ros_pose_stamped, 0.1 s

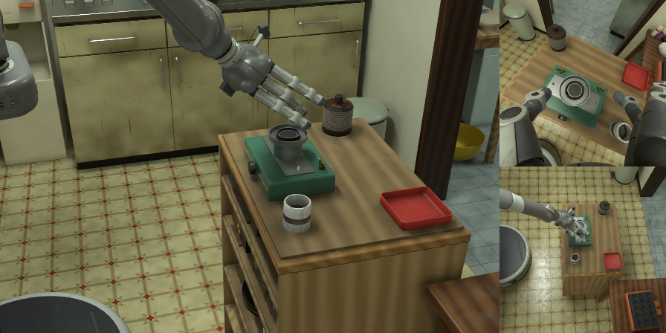R 656 -219 214, 68 5 -73, 20 -97 12, 114, tips 0 -70 176, 30 121 160, 0 68 178, -30 124 157. Camera 64 -1343 803, 36 78 -51, 91 -42 0
pose: {position: {x: 0.6558, y: -0.2193, z: 0.2144}, orientation: {x: 0.924, y: 0.113, z: 0.364, w: 0.018}}
gripper: {position: 0.1144}
thumb: {thumb_x: 0.0000, thumb_y: -0.0698, thumb_z: 0.1760}
index: {index_x: 0.0303, index_y: 0.1210, index_z: 0.1603}
middle: {middle_x: 0.0000, middle_y: 0.0678, middle_z: 0.1779}
ring: {ring_x: -0.0303, ring_y: 0.1245, ring_z: 0.1569}

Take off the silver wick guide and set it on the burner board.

pose: {position: {x: 0.6439, y: -0.2060, z: 0.1979}, orientation: {x: 0.915, y: 0.045, z: 0.401, w: 0.017}}
gripper: {position: 0.1146}
thumb: {thumb_x: 0.0000, thumb_y: -0.0695, thumb_z: 0.1756}
index: {index_x: 0.0303, index_y: 0.1265, index_z: 0.1559}
middle: {middle_x: 0.0000, middle_y: 0.0682, middle_z: 0.1779}
ring: {ring_x: -0.0303, ring_y: 0.1244, ring_z: 0.1571}
